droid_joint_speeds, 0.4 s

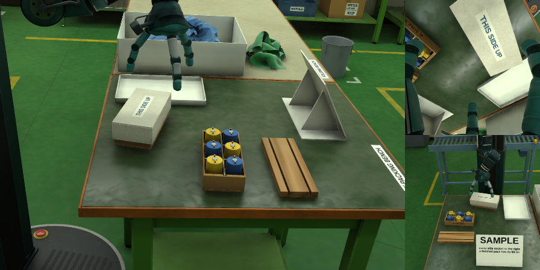R joints -22 -3 121 -42 -106 -112, 366 41 162, 2 0 -100, -48 88 -1, 148, tips 0 -85 152, 73 42 152, -73 42 152. Torso joints 810. Base. Camera 570 -986 586, -9 87 -49, 99 14 7

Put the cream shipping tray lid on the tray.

done
